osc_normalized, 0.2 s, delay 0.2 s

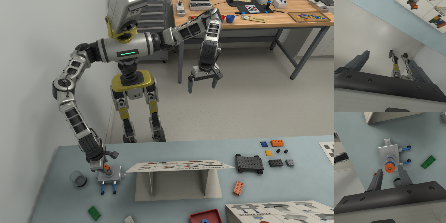R 604 -228 129, 0 0 -100, 99 -17 0, 42. L 446 300 344, 0 0 -100, 0 -100 0, 110. Base. Camera 1025 -32 958, -61 17 -77, 28 96 -1

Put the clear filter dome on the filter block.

[-0.020, -0.240, -0.012, -0.002, -0.001, 0.375, -0.38, 0.000, 0.000, 0.000, 0.000, 0.000, 0.000, -1.00, 0.000, 0.000, 0.000]
